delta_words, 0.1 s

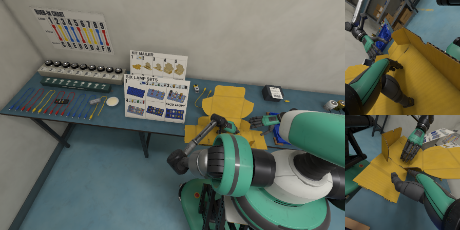R 650 920 544, -3 100 0, -99 -3 10, 61, tips 73 71 89, 25 141 100, 5 154 102, -18 147 95, -40 123 85. L 405 930 514, 6 97 22, -99 3 14, 96, tips 15 9 122, 21 -97 126, 4 -107 125, -12 -107 122, -28 -105 102. Base. Camera 1746, 4 82 58, 100 -5 0

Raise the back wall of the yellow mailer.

R left 7 up 4 tipaway 0t500500500i500502496m500500500r500500500l500500500 L left 1 down 13 tipleft 2 close 2t500498501i502502501m500500500r500501500l500500500 B500500500
